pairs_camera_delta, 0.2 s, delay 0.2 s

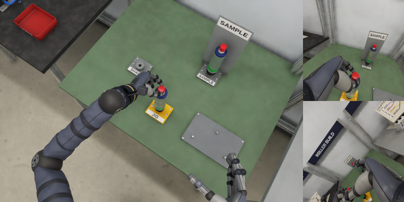R 149 162 574, -43 -81 40, 90 -35 27, 96, tips 15 -12 123, 21 106 124, 4 106 125, -13 107 122, -28 104 102. L 32 -43 861, 68 29 67, -5 94 -35, 9, tips 14 -30 124, 15 -64 125, 7 -45 63, -10 -43 56, -22 -42 51. Camera 1052, 0 -34 -94

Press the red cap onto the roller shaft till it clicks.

R: position x=+0 y=+1 z=-1 | L: position x=-1 y=+2 z=+8 rotation rx=+0.1 ry=+0.0 rz=+0.0 grip=-9 thumb thumb_x=+2 thumb_y=-7 thumb_z=-2 index index_x=+1 index_y=+7 index_z=-2 middle middle_x=+0 middle_y=+0 middle_z=-1 ring ring_x=+0 ring_y=+0 ring_z=+0 little little_x=+0 little_y=+0 little_z=+0
